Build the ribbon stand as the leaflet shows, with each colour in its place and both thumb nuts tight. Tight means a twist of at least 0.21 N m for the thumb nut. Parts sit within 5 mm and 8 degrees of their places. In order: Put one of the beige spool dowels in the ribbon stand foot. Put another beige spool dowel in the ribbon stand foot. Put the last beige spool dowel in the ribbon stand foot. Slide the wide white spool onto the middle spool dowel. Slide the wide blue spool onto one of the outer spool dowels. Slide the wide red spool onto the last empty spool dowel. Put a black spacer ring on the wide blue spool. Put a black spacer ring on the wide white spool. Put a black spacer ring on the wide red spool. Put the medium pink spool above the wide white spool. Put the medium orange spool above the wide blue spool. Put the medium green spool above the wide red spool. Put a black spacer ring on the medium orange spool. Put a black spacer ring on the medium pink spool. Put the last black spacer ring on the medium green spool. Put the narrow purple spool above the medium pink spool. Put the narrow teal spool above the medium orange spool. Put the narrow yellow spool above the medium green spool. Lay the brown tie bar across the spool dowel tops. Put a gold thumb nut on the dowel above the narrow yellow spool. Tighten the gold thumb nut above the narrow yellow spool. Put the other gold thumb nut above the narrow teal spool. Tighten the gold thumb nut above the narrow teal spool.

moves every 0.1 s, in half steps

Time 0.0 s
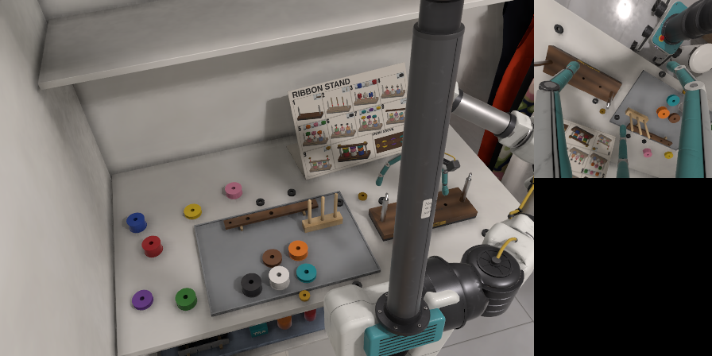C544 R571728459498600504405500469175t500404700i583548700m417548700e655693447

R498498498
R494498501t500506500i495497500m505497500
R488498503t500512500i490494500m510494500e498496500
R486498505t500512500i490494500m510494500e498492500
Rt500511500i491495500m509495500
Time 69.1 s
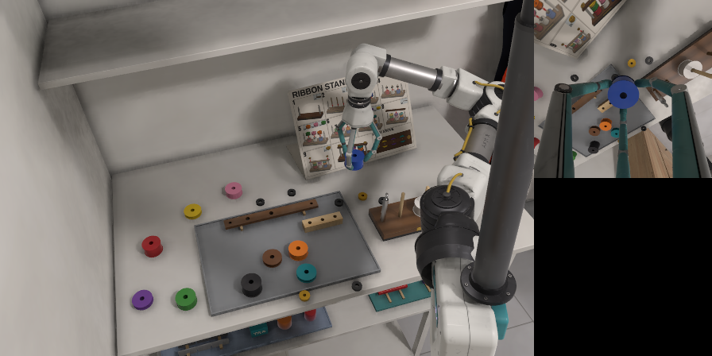C544 R553738503497600497562500421049t500470699i527516699m474516699e633688498

R500496496 B474509427
B477508434
B479507442
B482505451
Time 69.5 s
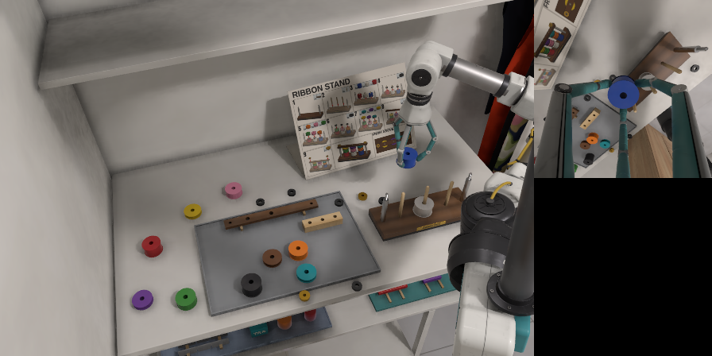C544 R588738501496600498546500411049t500470699i527516699m474516699e668688481

B486504461
B491502472
B495501484
hold
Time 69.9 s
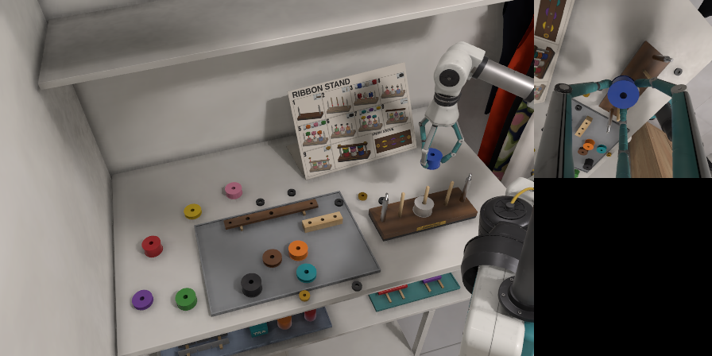C544 R601738499496600498540500408049t500470699i527516699m474516699e682688471

hold
hold
hold
hold
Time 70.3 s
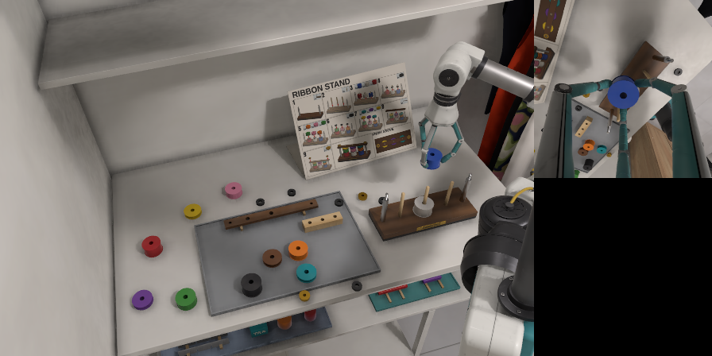C544 R601738500496600498540500408049t500470699i527516699m474516699e682688472

R512502476e520488475
R523506455e534468452
R536510432e550452426
R540512422500498500500e549452419
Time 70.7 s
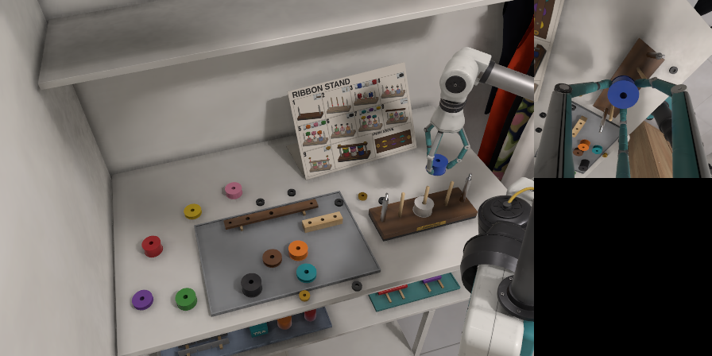C544 R604739495496600498540500408049t500470699i527516699m474516699e686684466

R536512427e545470427
R529510440
R520506458
R512502473i482488494m519489494
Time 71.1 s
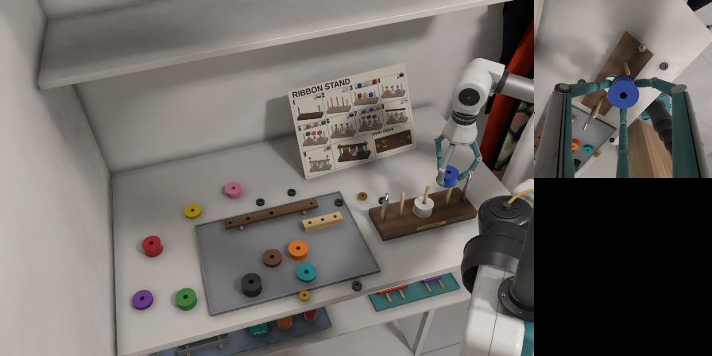C544 R609742484496600499540500409049t500470699i527516699m474516699e692680455

R508500483
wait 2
Rt500514497i480489494
R500498497
hold
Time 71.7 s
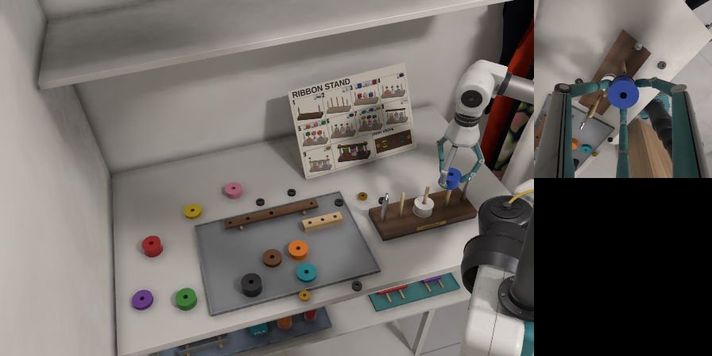C544 R610742483496600498540500409049t500470699i527516699m474516699e694680453

hold
R510496507
R520498516
R528500523
R528504523
